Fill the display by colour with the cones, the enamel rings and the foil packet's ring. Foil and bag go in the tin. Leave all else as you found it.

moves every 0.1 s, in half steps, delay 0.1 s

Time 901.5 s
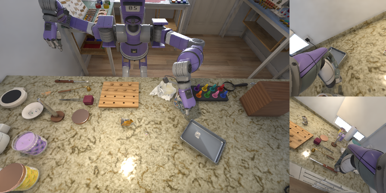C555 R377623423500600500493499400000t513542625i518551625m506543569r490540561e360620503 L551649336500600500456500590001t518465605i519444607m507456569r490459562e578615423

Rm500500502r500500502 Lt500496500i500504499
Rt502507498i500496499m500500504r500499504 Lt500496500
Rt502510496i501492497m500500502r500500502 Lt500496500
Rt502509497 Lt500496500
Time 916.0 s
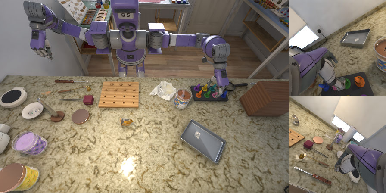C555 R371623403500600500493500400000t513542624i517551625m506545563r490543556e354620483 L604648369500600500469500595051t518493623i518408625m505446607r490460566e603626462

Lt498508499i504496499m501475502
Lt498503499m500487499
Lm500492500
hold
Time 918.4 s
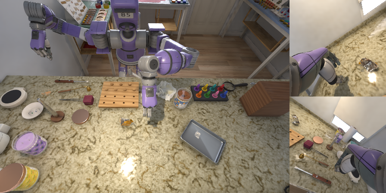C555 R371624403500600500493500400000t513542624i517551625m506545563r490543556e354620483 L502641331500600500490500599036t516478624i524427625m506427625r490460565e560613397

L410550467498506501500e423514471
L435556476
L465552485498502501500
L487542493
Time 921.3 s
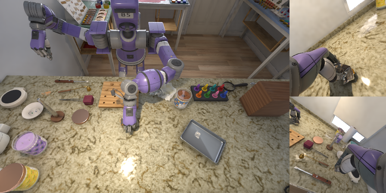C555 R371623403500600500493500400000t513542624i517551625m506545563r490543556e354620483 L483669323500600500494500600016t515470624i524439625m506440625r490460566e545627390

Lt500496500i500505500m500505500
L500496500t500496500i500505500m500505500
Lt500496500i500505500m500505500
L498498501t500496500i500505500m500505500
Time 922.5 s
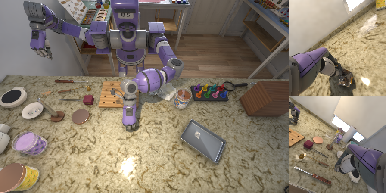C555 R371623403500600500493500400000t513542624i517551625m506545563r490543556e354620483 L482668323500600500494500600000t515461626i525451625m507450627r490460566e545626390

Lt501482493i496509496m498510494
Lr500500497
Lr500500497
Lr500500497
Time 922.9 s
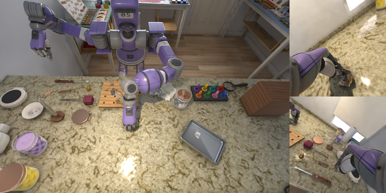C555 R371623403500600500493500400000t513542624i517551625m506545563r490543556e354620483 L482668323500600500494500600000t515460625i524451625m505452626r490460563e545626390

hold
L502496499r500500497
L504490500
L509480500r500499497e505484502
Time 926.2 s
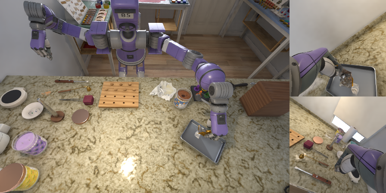C555 R371623403500600500493500400000t513542624i517551625m506545563r490543556e354620483 L581650302504599490495510599000t514460625i524451625m504452626r490457556e572621403

L520568491
L503570496497500499500
L498556501
L499536503
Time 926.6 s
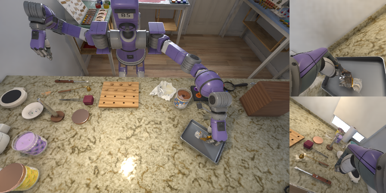C555 R371623403500600500493500400000t513542624i517551625m506545563r490543556e354620483 L585664301504599489495512599000t514460625i524451625m504452626r490457556e572627403

L498516501
L498504501
hold
hold
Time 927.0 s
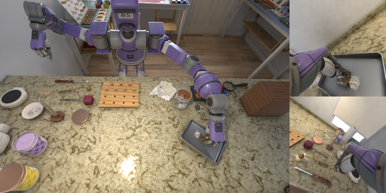C555 R371623403500600500493500400000t513542624i517551625m506545563r490543556e354620483 L585667301504599488495512599000t514460625i524451625m504452626r490457556e573630404

L502498499
L502496499t502490496i499503499m501502498r500501502
Lt501508500i501486502m502486501r500501505
L500496500t501521500i502475501m502475501r500503509
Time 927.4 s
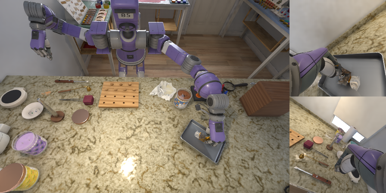C555 R371623403500600500493500400000t513542624i517551625m506545563r490543556e354620483 L585666301504599488495512599000t515460625i524451625m505451626r490458556e573630403

Lt500525500i500472500m501472500r500502508
L500496500t500521500i499481499m500482499
L500496500i498491499m500490499r500500502
L502492499t500504500r500500501
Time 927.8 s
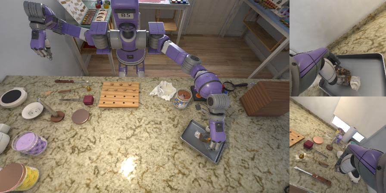C555 R371623403500600500493500400000t513542624i517551625m506545563r490543556e354620483 L585666301504599488495512599045t515484625i524423626m506424625r490460565e573630403

L501478497i500499500
L499458498
L495424503
L493396513503500501500e491444500
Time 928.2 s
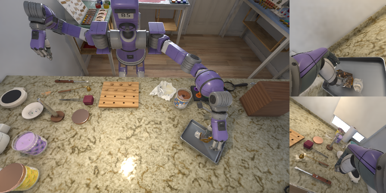C555 R371623403500600500493500400000t513542624i517551625m506545563r490543556e354620483 L585659301504599488495512599050t515486625i524421626m506421625r490460566e572627403

L489394535e521446523
L482406560503500501500
L474440584503500501500
L468476597505500502500
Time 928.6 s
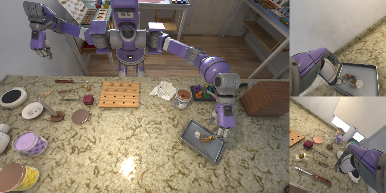C555 R371624403500600500493500400000t513542624i517551625m506545563r490543556e354620483 L582638309503599489495511599050t515486625i524421626m506421625r490460566e576617407

L469502591
L472510571
L481516549e526506540
L488516529
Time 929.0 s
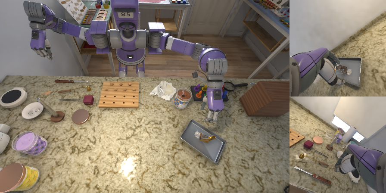C555 R371623403500600500493500400000t513542624i517551625m506545563r490543556e354620484 L576638327503600491494509599050t515486625i524421626m506421625r490460566e589620422

L495510512
hold
L500502500
hold
L502500499t500497500i500503500m500503500
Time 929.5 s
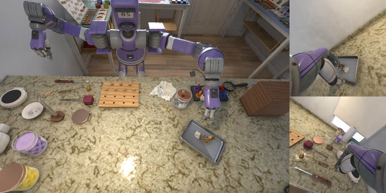C555 R371623403500600500493500400000t513542624i517551625m506545563r490543556e354620484 L575640329503600491495509599050t515486625i524421626m506421625r490460566e591621425

L507502487t500494500i500505500m500505500
L513502473496498500500i500506500m500505500
L520508453491498500500t500495500i500506500m500505500
L528514438488496502500t500495500i500506500m500505500
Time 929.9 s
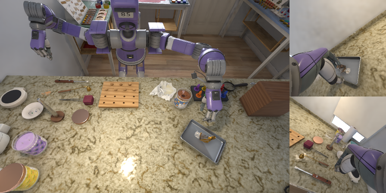C555 R371623403500600500493500400000t513542624i517551625m506545563r490543556e354620484 L577640325503599490494511599040t515481625i524426626m506425625r490460566e590621423

L535524429485496501500t500495500i500506500m500505500
L537536426484496500500t500495500i500506500m500505500
L536550427486496499500t500495500i500506500m500505500
L534558432488496499500t500494500i500506500m500505500
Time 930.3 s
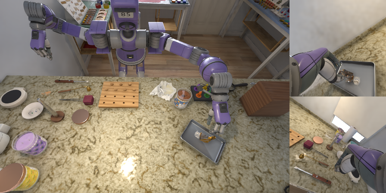C555 R371623403500600500493500400000t513542624i517551625m506545563r490543556e354620484 L584646310502598480491520598028t515475625i524433626m506432625r490460566e585623416

L529552448t500494500i500506500m500505500
L522540468t500494500i500506500m500505500
L511534487t500494500i500507500m500505500
L503538501t499494500i500507500m500505500
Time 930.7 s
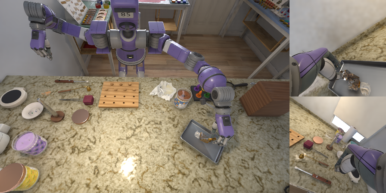C555 R371623403500600500493500400000t513542624i517551625m506545563r490543556e354620484 L589656300502597477490523597014t516468625i524441626m506438625r490460566e578627408

L499540507t499494500i500507500m500505500e516514514
L498540510t500494499i500507499m500505500
L498534510t500494500i500507499m500505500
L497526511t500494500i500506499m500506500
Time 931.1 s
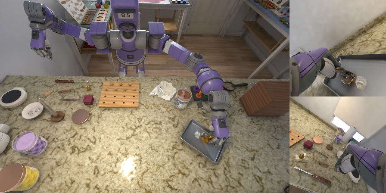C555 R371623403500600500493500400000t513542624i517551625m506545563r490543556e354620483 L589664302503597476490524597000t515461625i524449626m506444626r490460566e580631410

L498518510t500494500m500506500
L498512505t500493499i499503499m500506500
L499506503i499501500
Lt501491497i498503499m500504497r500500499
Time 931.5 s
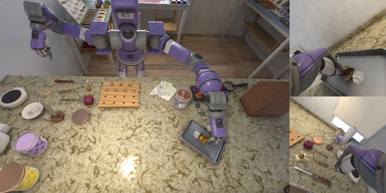C555 R371623403500600500493500400000t513542624i517551625m506545563r490543556e354620483 L589668303503597476490524597000t514460626i525451625m507448627r490460566e582633412

Lt502484495i497507498m499507496r500500497
Lt502480493i497508497m499509495
Lr500500497
Rt503507497i502493497m500500501r500499501 L502496499t502487496i499503499m499504497r500500499
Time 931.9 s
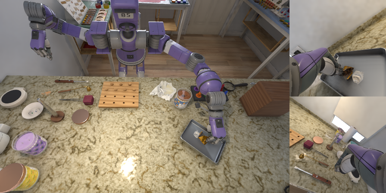C555 R371623403500600500493500400000t513542624i517551625m506545563r490543556e354620483 L589668303502597476490524597000t514459626i524451625m507449626r490460563e582633413

Rt502491500i499509501m500499506r500498505 L502492499t501506499i501487502m500489499r500500501
Rt502480501i498523501m500499509r500497507 L500486500t501522499i500474501m500476500r500500503
Rt502476500i498526500m500501508r500499505 L500480500t501527499i500473501m500473500r500500503
Rt500479500i499521499m500500502r500499506 L500466500t500524500i500479499
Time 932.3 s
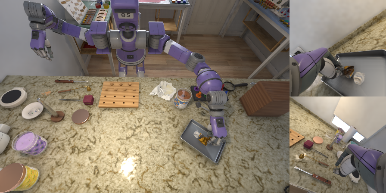C555 R371623403500600500493500400009t515530625i516564627m507544570r490541561e354620483 L589666303502597476490524597019t515469625i525436628m507433626r490460564e582632412

Rm500500502 L500450500t500512499i499489498m499492499r500500501
Rm500499503 L498434508t500504500
Ri500501500 L493426522
L488424541
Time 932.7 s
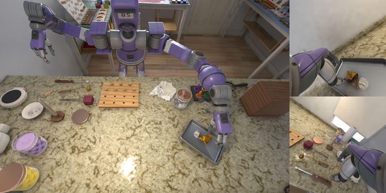C555 R371623403500600500493500400032t515515624i515580625m507544573r490540566e354620483 L588654304502597476490524597050t515486624i524421626m506420625r490460566e582628412

L481428558e537470548
L477442571
L474454579
L475468577
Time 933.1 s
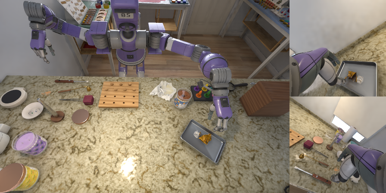C555 R371623403500600500493500400033t515514624i515580625m507544574r490540566e354620483 L584640317503597476490524596051t515486625i524420625m506420625r490460566e589623421

L478480569
L482492551
L487498532
L492500515
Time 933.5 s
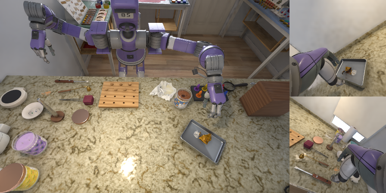C555 R371623403500600500493500400033t515514624i515580625m507544574r490540566e354620483 L580636330503597476490524596051t515486625i524420625m506420625r490460566e595623432

hold
hold
hold
hold
